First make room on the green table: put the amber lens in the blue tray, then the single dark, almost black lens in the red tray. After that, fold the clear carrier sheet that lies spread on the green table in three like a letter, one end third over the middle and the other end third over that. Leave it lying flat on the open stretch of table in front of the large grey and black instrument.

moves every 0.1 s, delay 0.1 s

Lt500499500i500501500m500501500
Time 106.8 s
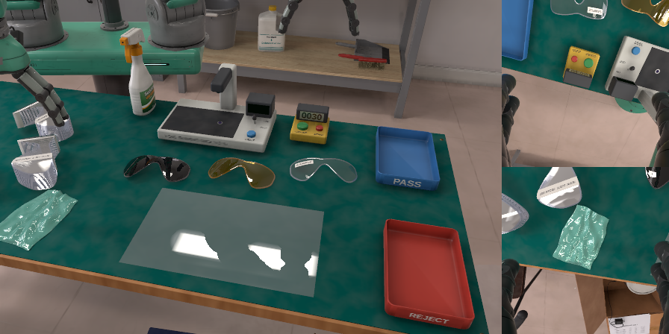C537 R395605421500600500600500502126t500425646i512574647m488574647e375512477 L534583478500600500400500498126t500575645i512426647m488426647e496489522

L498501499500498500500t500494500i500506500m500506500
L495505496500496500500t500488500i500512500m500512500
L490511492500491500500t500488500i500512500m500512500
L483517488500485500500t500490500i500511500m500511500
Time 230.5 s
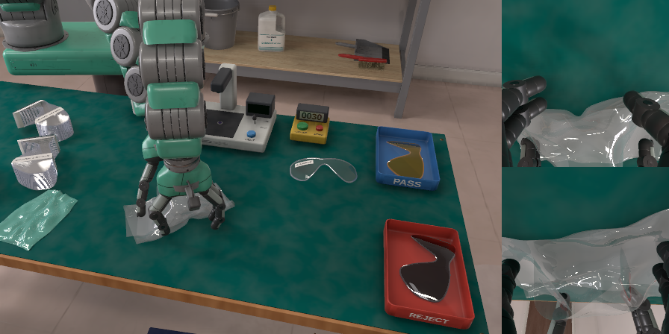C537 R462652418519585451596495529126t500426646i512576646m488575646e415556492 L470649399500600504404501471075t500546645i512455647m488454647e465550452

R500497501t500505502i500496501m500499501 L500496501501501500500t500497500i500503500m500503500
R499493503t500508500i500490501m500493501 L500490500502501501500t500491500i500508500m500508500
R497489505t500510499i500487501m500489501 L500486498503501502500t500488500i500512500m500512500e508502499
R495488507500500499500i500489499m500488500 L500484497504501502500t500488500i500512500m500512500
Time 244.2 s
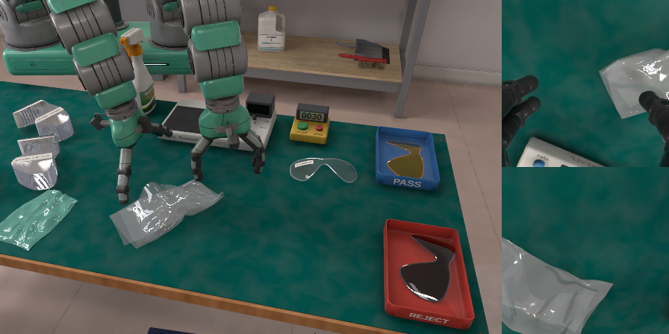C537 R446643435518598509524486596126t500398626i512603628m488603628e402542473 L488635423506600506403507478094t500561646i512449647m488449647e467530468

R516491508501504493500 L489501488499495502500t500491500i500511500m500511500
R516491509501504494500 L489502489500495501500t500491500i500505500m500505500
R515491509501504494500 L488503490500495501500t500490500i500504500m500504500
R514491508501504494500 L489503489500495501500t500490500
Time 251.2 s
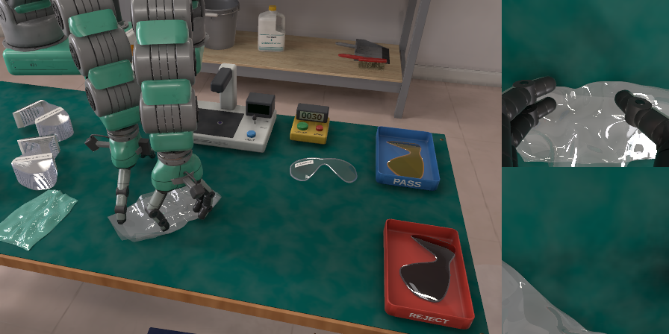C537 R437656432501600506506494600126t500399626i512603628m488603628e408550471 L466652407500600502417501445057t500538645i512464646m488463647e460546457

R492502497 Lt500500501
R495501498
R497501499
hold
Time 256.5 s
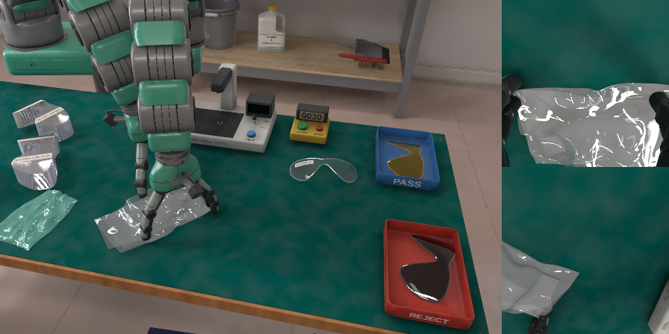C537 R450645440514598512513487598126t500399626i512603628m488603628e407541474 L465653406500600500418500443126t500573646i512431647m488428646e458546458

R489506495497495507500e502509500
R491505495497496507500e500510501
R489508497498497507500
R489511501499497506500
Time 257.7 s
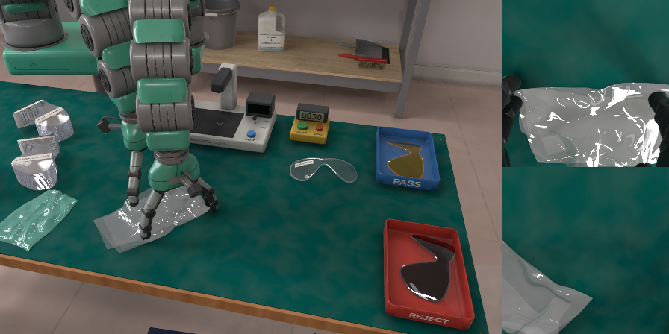C537 R444649437501600507507493600126t500399626i512603628m488603628e409546474 L465652406500600500418501442125t500572646i512430647m488429647e459548459

R500511499 L496486496t500505499i500494499m500496499
R500509499 L492489493
R499508499 L489493491
R499508499 L488496490
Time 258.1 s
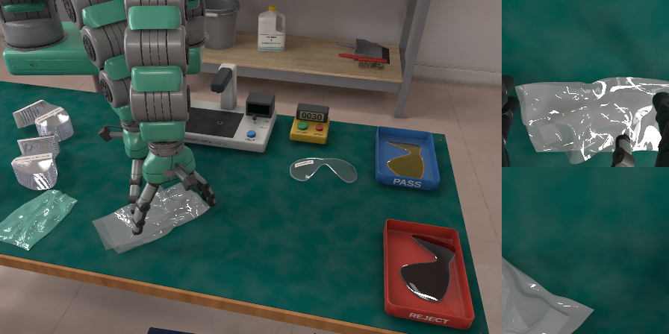C537 R444654437501600507507493600126t500399626i512603628m488603628e409549473 L462647404500600499418499442126t500576645i512425646m488425646e459545460

R499507499 L488497490
R499505500 L489498491
R499503500 L493502494
L496507498501500500500
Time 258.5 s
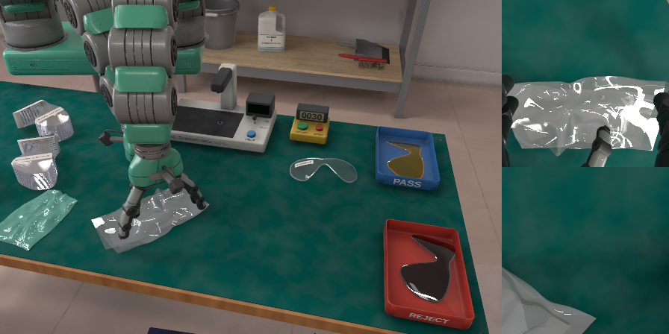C537 R443656437501600506506494600126t500398626i512603628m488603628e410551473 L458645400500600499418500442126t500577645i512425646m488425646e457547458

L498510500501500499500
R500501500501501500500 L499510501
L499508501500501500500
Rt500499500 L500507500
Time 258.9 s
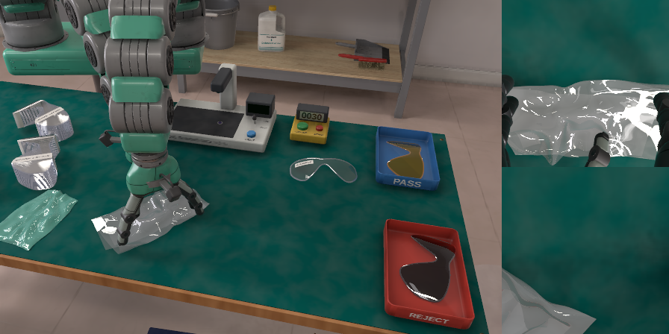C537 R443656437500600506506494600126t500398625i512603628m488603628e410551473 L457649400501600501418501443126t500577645i512425646m488425646e457550456

L500507500500501500500
L500506500
L500505500
L500505500t500499500
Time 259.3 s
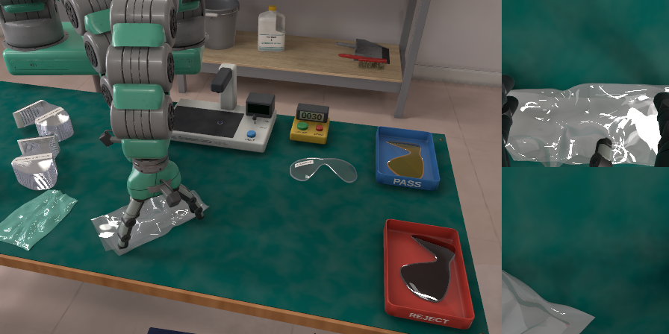C537 R443656437500600506507494600126t500397625i512603628m488603628e410551473 L457652400500600501417501444126t500577645i512425646m488425646e457552456

R499500499t500501500 L500504500
hold
hold
R500501500
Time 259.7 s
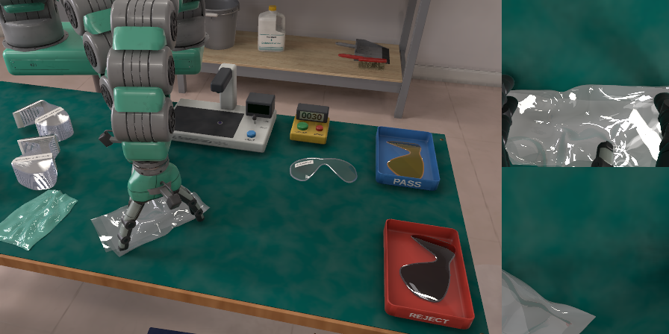C537 R443656437500600506507494600126t500398625i512603628m488603628e410551473 L457653400500600501417501444126t500577644i512425646m488425646e457553455

hold
R501501500 L501501500t500498501
R503501500 L503500499501500499500
R507500500 L507499499
R511500499 L511500499
R515501499 L515500499
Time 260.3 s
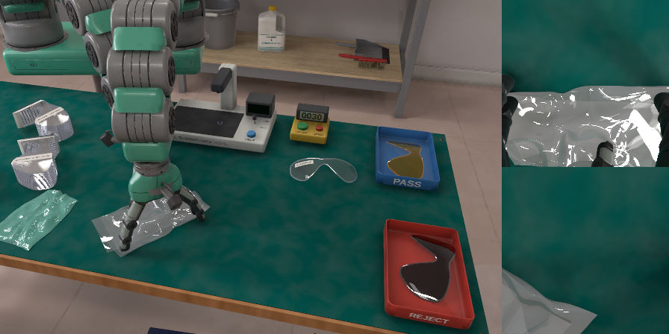C537 R444656437500600506507494600126t500398625i512603628m488603628e410552473 L458653400501600501417502444126t500577645i512425646m488425646e458553455

R517501499 L517500499500500499500
R519501499 L518500498e514505500
R519502498 L518500498
R519501499 L520501499
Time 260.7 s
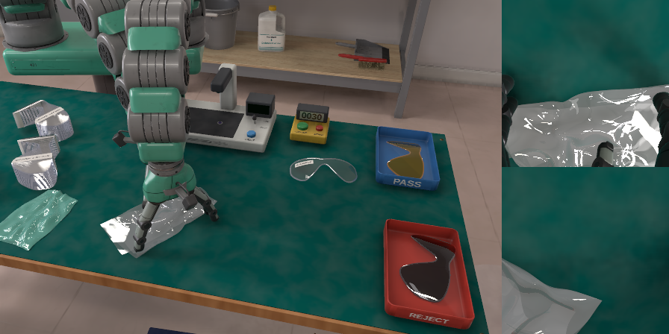C537 R451656436500600506507494600126t500398626i512603628m488603628e413556472 L465653399502600501417502444126t500576645i512425646m488425646e463554455

R520501499 L520502499
R520501498 L519501499t500501500
R517502498 L517501499
R516501499 L516501499t500499500
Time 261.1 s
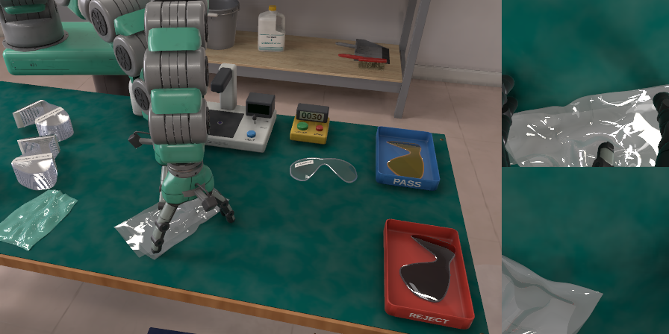C537 R459656436500600506508494600126t500398625i512603628m488603628e417561471 L473653399502600501417502444126t500577645i512425646m488425646e469555455

R512501499 L512500499
R509501500 L508500499
Lt500498501
L501500500
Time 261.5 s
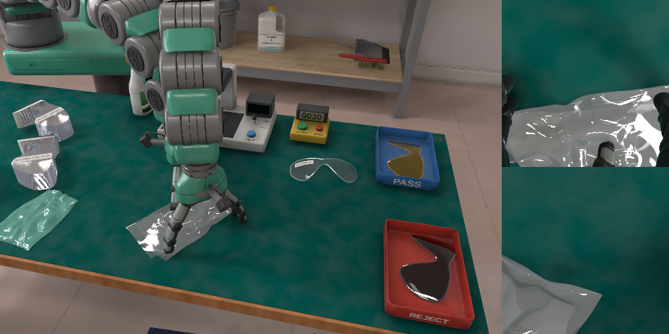C537 R464656435500600506507494600126t500398625i512603628m488603628e419565470 L478653399502600501417502444126t500576644i512425646m488425646e472556455

hold
hold
R499501502
R498501503
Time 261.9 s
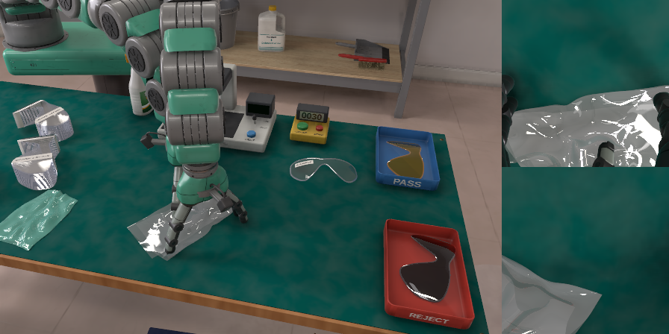C537 R465656435501600506507494600126t500398625i512603628m488603628e419565470 L478653399502600501417502444126t500576645i512425646m488425646e472556455

R496501505
R495501506
R495501506
R495500505
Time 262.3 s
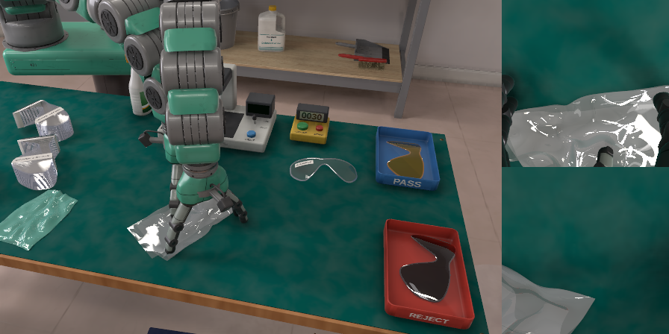C537 R463656437501600506507494600126t500398625i512603628m488603628e419563472 L478653399502600501417502444126t500576645i512425646m488425646e472556455

R495500505
R495500505
R497501504
R498501503
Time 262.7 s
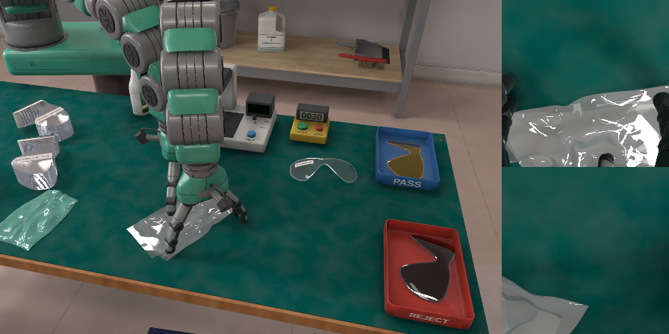C537 R461656439501600506507494600126t500398625i512603628m488603628e418560473 L478653399502600501417502444126t500576645i512425646m488425646e472556455

hold
hold
hold
L502495500t500504497i500495497m500495497
L504489501500499500500t500511492i500489494m500489494
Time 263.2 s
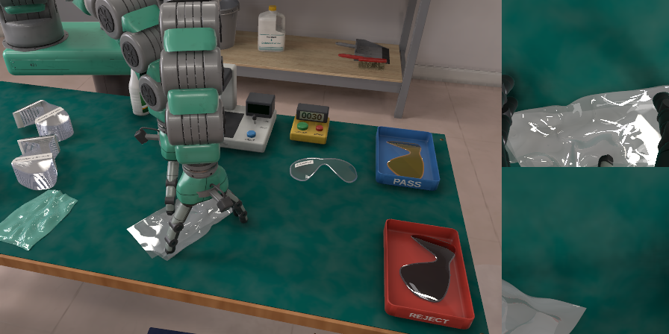C537 R461656440501600506507494600126t500398625i512603628m488603628e418559474 L478653399502600501417502444126t500576645i512425646m488425646e472556455

Rt500500501 L505484501t500517488i500484489m500484489
L507481502500501501500t500519486i500481488m500481488
L511482506500506500500t500517487i500482488m500482488
L516485511500510499500
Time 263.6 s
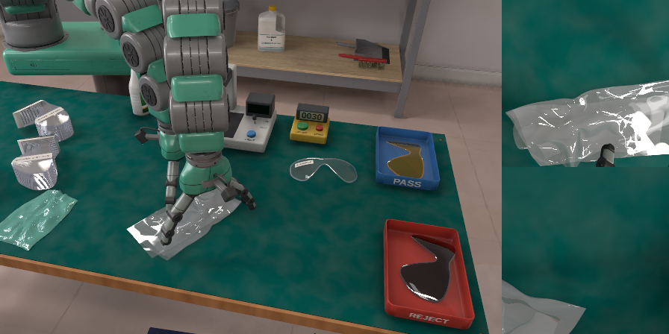C537 R461656440501600506507494600126t500397625i512603628m488603628e418559474 L480646399501600501417501444126t500591634i512410637m488410637e473551456

L518490515500516499500
L520494516501520498500e508491514
L520498518501522498500
Rt500501500 L521499519501523498500
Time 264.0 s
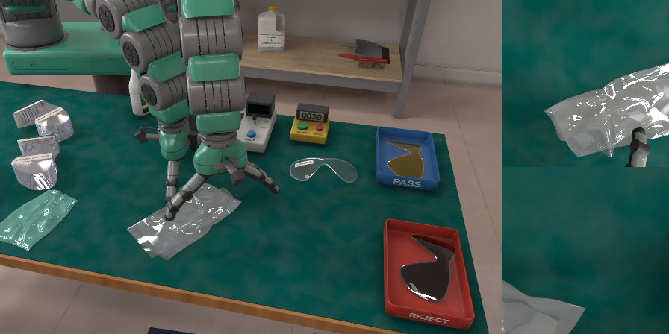C537 R461656440501600506507494600126t500397626i512603628m488603628e418559474 L488642405503600500407503463126t500602626i512398629m488398629e475545461

L522498519501523497500
Rt500502500 L520498518501522497500
L518501516501522498500
L515504514501522498500
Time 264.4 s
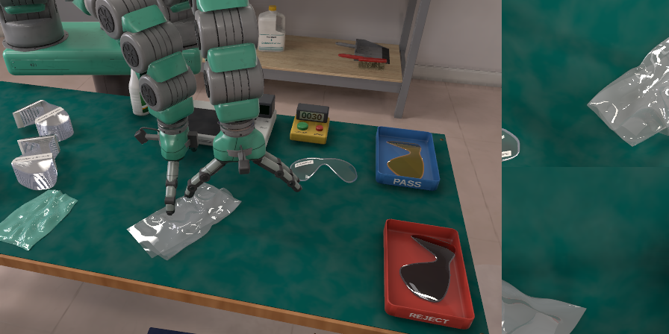C537 R461656440501600506507494600126t500398625i512603628m488603628e418559474 L496641413507600499400507495126t500602626i512398629m488398629e477541467

L509508507501521499500
L503512501500519500500
Rt500499500 L500513499500515500500
L500510499500510500500
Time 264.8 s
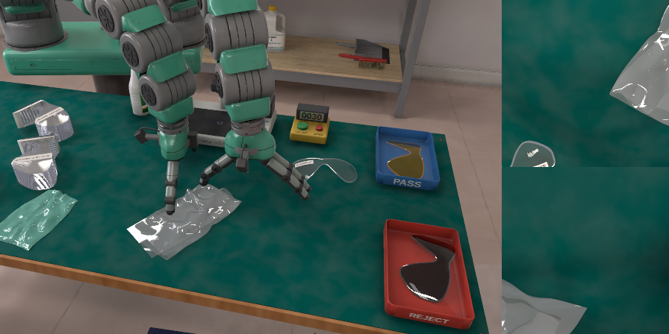C537 R460656440501600506507494600126t500399626i512603628m488603628e418559474 L500645416507600498403508525126t500602626i512398629m488398629e478542469

L500505499500505500500
hold
hold
hold
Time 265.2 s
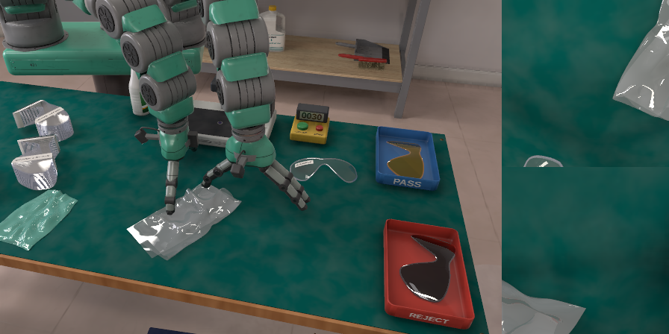C537 R461656440501600506507494600126t500398625i512603628m488603628e418559474 L500647416507600497406508534126t500602626i512398629m488398629e478544468

L498507500
L497514499e503513499
L498516499e503515498
L499514499
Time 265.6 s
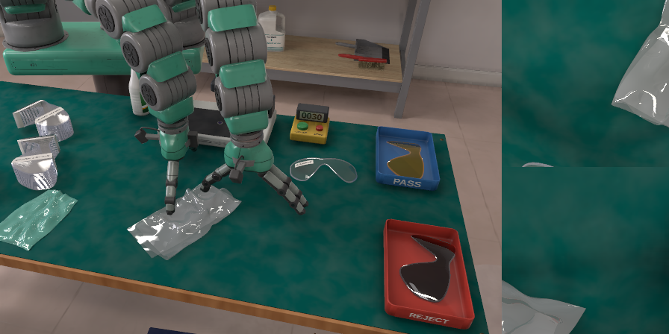C537 R461656440500600506507494600126t500398625i512603628m488603628e418559474 L500651416507600497406508534126t500602626i512398629m488398629e478546468

L498513499
L499511499
L500508499
L501505500500500500500
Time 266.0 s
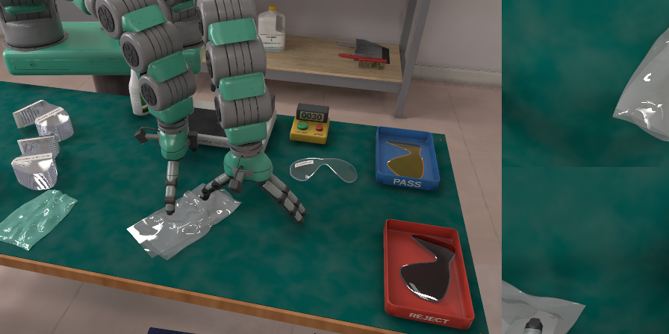C537 R461656440501600506507494600126t500398625i512603628m488603628e418559474 L499656415507600497406507534126t500602625i512398629m488398629e479550467

L501503501
L501502503
L502502506t500499501
L502501508
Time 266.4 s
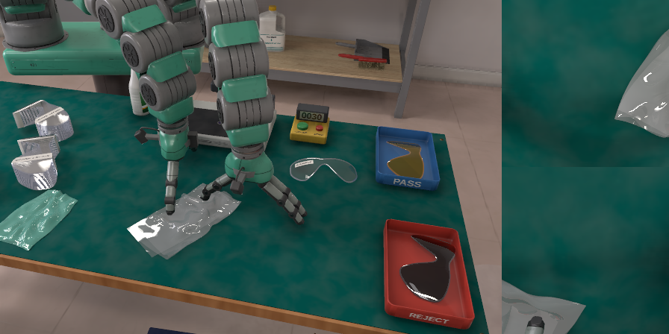C537 R461656440501600506507494600126t500398625i512603628m488603628e418559474 L500656416506600498406506534126t500603625i512398629m488398629e480551467

L502501510
L502501510
L502502510t500498501
L502501510
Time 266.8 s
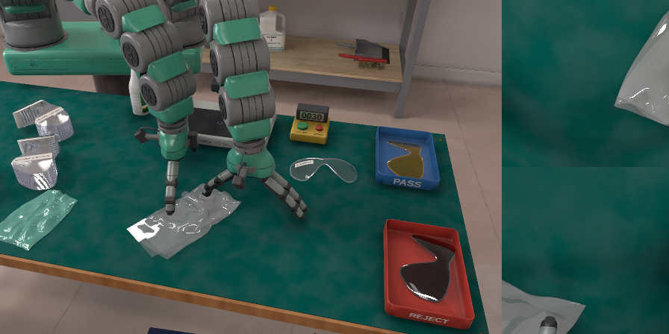C537 R461656440501600506507494600126t500398625i512603628m488603628e418559474 L500656420506600497406506533126t500603625i512398629m488398629e478549468

L502501510
L502501509
Rt500501501 L502502507
L501502505
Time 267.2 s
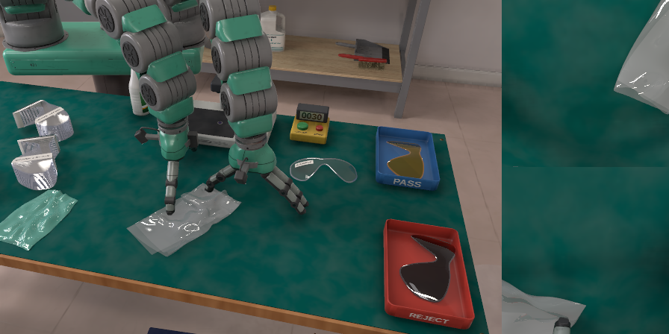C537 R461656440501600506507494600126t500398625i512603628m488603628e418559474 L501656423506600497406506533126t500601626i512398629m488398629e477547470

hold
hold
hold
R500498500 L500499500
R500495500 L500496500t500500501
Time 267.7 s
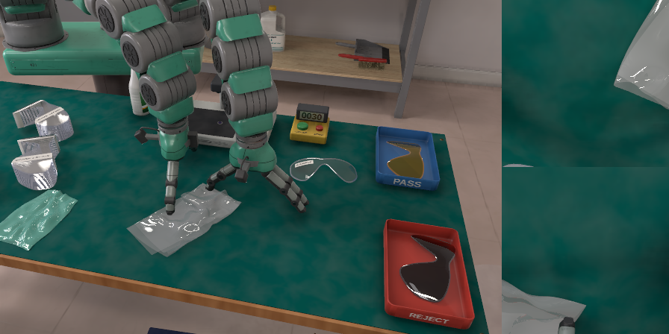C537 R461656440501600506507494600126t500398626i512603628m488603628e418559474 L501656424506600498406506533126t500601626i512398629m488398629e477546470

R499491499 L500492500
R498487499 L501488499t500501500
R493482496t500499499 L504483495
R487478494 L507479491
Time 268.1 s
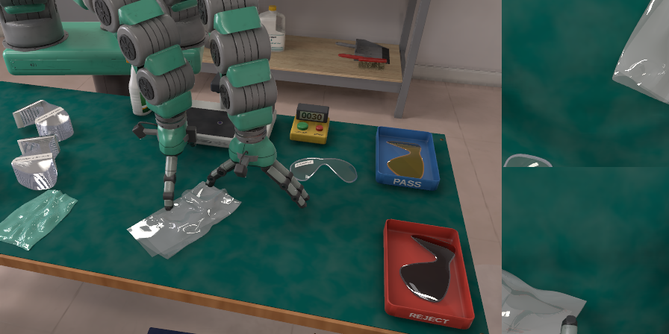C537 R460652440501600507507493600126t500399626i512603628m488603628e417557474 L502653424507600497406507534126t500602626i512398629m488398629e476544471

R483476491 L509477490t500500499
R483476491 L510477489
R482477491 L511476487
R483478491 L511477488
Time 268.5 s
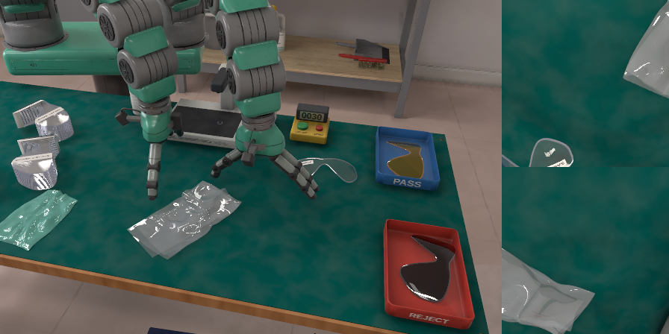C537 R453642436501600507507493600126t500398625i512603628m488603628e413549473 L505643419507600497406508534126t500602626i512398629m488398629e479540471

R486482491 L509482491
R490487494 L506487493
R495493497 L503494497
hold
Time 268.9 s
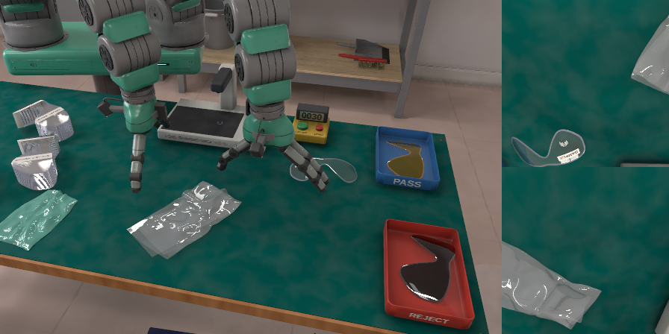C537 R448636433501600507507493600126t500398625i512603628m488603628e408543472 L509636416507600498406508534126t500601626i512398629m488398629e484538471

hold
hold
R500490501 L500490500
R500480501 L500479500e500490505
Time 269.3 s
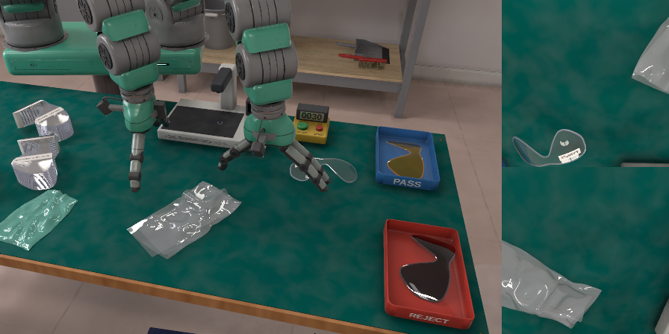C537 R448635433501600507507493600126t500398625i512603628m488603628e408543472 L509635416507600498406507534126t500601626i512398629m488398629e484538471

R500470500 L500470500e500485507
R500467500 L500467500e501483506
R500470500 L500469500
R500477500 L500476499
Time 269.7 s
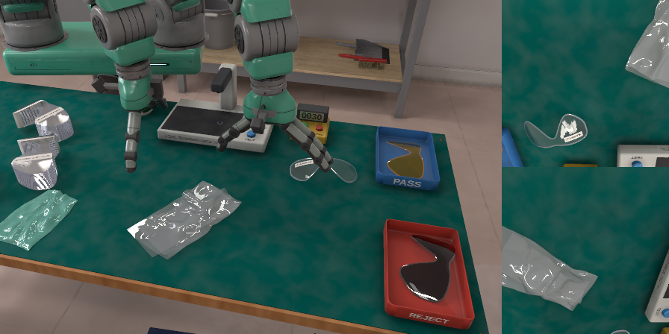C537 R447622433501600507507493600126t500398625i512603628m488603628e407537474 L509623415507600497406508534126t500601626i512398629m488398629e484532473

R500487499 L500488500
hold
hold
L500500500
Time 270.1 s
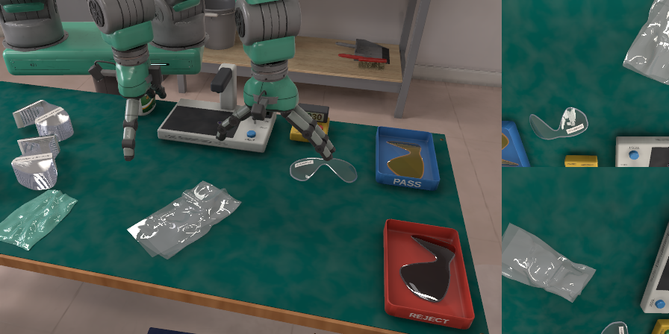C537 R447618433501600507507493600126t500398625i512603628m488603628e406534474 L509618415507600497406508534126t500601626i512398629m488398629e484529474

hold
hold
hold
hold
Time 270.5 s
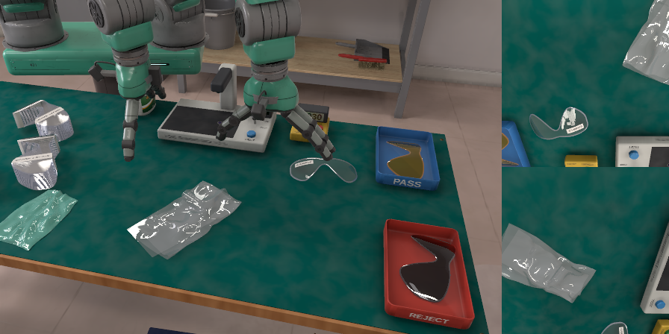C537 R447618433501600507507493600126t500398625i512603628m488603628e406534474 L509618415507600497406508534126t500601626i512398629m488398629e484529474

hold
hold
hold
hold
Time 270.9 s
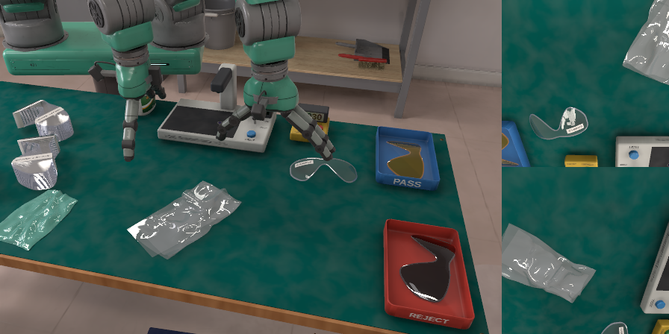C537 R447618433501600507507493600126t500398625i512603628m488603628e406534474 L509618415507600497406508534126t500601626i512398629m488398629e484529474

done
